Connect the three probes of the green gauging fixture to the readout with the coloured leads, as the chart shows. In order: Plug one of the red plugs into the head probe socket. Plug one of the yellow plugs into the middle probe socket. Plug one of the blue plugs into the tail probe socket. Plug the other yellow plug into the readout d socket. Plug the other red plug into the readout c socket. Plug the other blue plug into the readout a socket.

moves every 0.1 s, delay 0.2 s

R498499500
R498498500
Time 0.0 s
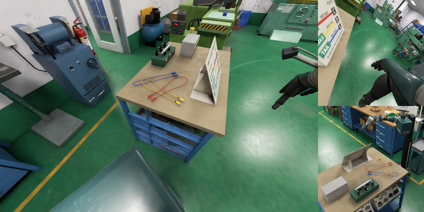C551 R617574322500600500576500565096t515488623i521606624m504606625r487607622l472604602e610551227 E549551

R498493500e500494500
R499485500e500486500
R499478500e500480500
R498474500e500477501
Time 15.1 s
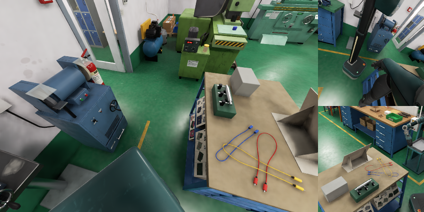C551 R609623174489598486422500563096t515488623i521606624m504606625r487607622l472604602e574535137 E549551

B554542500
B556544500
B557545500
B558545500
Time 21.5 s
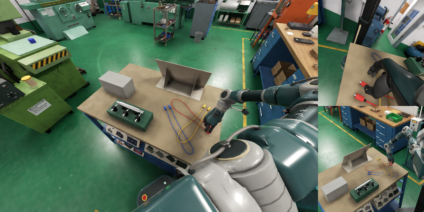C552 R583654327509599489422500438030t515524624i524569625m506569625r490540566l479539560e609548296 E470552

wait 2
R499500499
R499502500501500500500
R499504500502500501500
R499505499502500501500
R499505499502500501500
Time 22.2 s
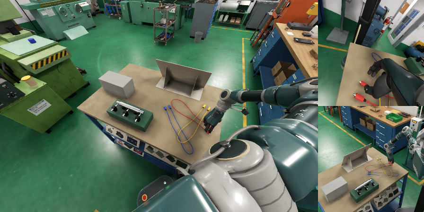C552 R583654327509599490422500438031t515524624i524570625m506570625r490540566l479539560e609548296 E470552

R498505499502500501500
R498505499502500502500
R498505499
R499506500501500501500
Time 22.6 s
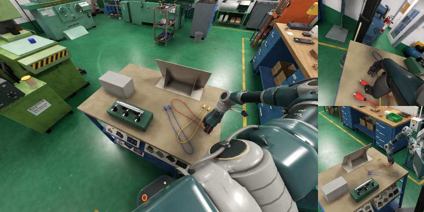C552 R583657327507599492422501438031t515524624i524570625m506570625r490540566l479539560e608549297 E470552

R499506500
R499506499501500501500
R500506498
R500506498
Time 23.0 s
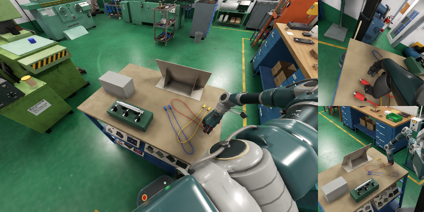C552 R582659328505600494422500438031t515524624i524570625m506570625r490540566l479539560e608550297 E470552

R500505499
R499505499
R499506499
R499506499
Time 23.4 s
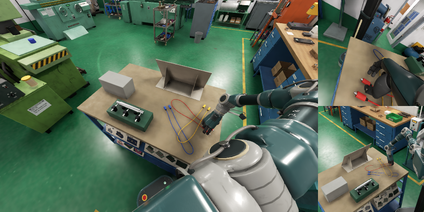C552 R582662328504600494422500438031t515524624i524570625m506570625r490540566l479539560e608552298 E470552

R499506499
R499505499
R499505499
R499505499
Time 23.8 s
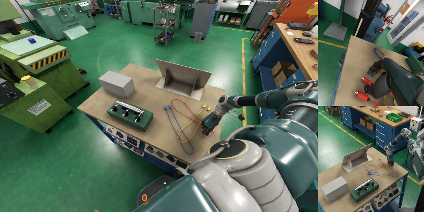C552 R582664328504600494422500438031t515524624i524570625m506570625r490540566l479539560e607553299 E470552

R499505499
R499505499
hold
R500499499
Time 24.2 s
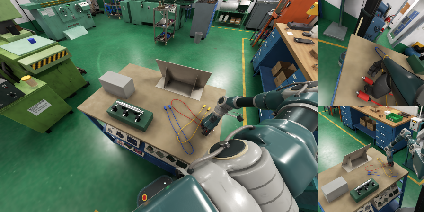C552 R582667328504600494422500438031t515524624i524570625m506570625r490540566l479539560e607555300 E470552

Rm500501501
hold
hold
hold
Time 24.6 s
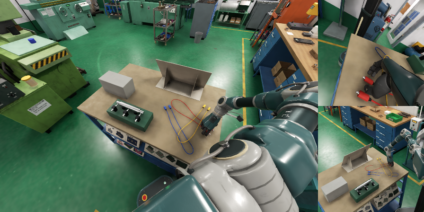C552 R582667328504600494422500438031t515523624i524570625m506570625r490540566l479539560e607555300 E470552

hold
R500500499t500504500i500496500m500496500
Rt500505500
Ri500496500m500496500
R500499499t500504500i500496500m500496500
Rt500504500i500496500m500496500
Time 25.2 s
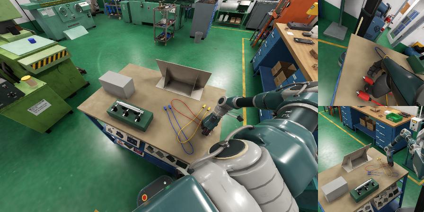C552 R582667328504600494422500438026t515526624i524567625m506567625r490540566l479539560e607555300 E470552

Ri500496500m500496500
Rt500504500i500496500m500496500
Rt500504500i500496500m500496500
Ri500495500m500496500
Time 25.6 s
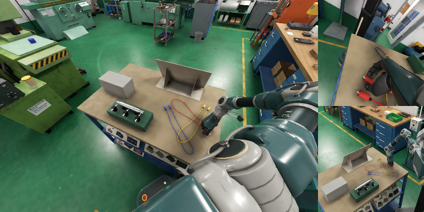C552 R582667328504600494422500438017t515531624i524562625m506562625r490540566l479539560e607555300 E470552

Rt500499500i499500500m500496500
Rt501510497i499496498m500496498r500500499l500500499
Rt502523491i498490496m500492495r501500497l500500497
Rt504534485i498484494m499487493
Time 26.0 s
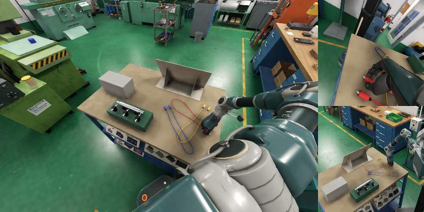C552 R582667328504600494422500438012t515532625i524559626m506559625r490540566l479539560e607555300 E470552

Rm499487493r500500497l501501497
Ri497484494m499486493r500500497l501501497
Rr500500497
Rr500500497l500500498
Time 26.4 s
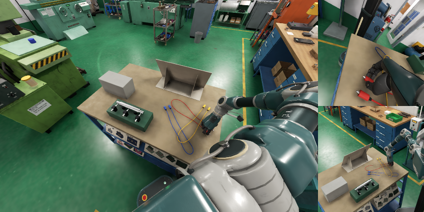C552 R582667328504600494422500438009t515535624i525558625m506559625r490540563l479540556e607555300 E470552

Rr500500497l500500498
hold
R499497499i497484493r500501498l500501498
R500490499
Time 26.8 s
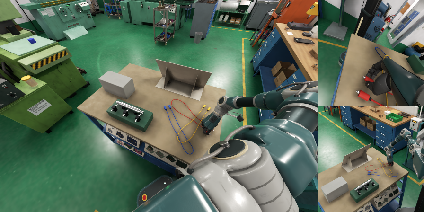C552 R582667328504600494422500438008t515535624i524558625m506559625r490540560l479540554e607555300 E470552

R499480500501500500500
R497470502r499501499l500501499
R492465505500501500500
R484468510499502499500
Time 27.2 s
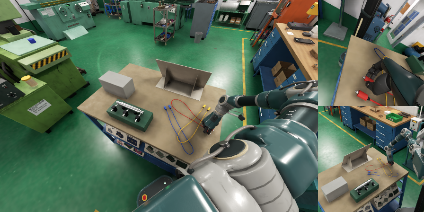C552 R582663328504600495422500438008t515535624i525558625m506559625r491541558l479541552e607552298 E470552

R478475516499504499500r500501499
R473481521499505499500
R471486523498505499500
R469490522498506499500
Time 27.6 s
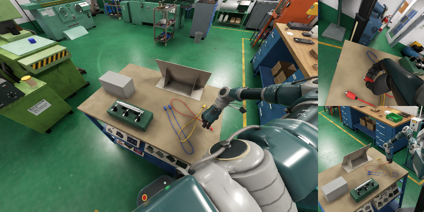C552 R577650332505600494420501440008t515535624i525558625m506559625r490542557l478542551e609547296 E470552

R468494522499506499500
R467497522499507499500
R467498522498507499500
R467498522498508499500
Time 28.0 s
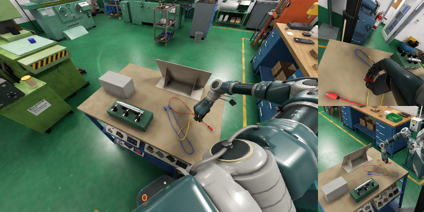C552 R565646342506599491415501447008t515535624i525558625m506559625r490542556l478542551e606553300 E470552

R467499522499508499500
R467500521499508499500
R467501520498508499500
R468500521498509499500
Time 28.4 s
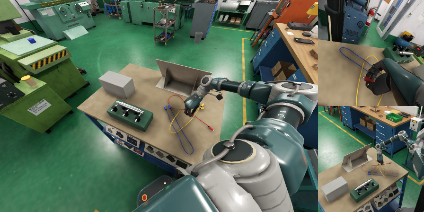C552 R552646351507599488410500456008t515535624i525558625m506559625r490542556l478542551e601562306 E470552

R468500521498509499500
R468499521498509500500e478514518
R467500521498509500500
R465500521498510499500
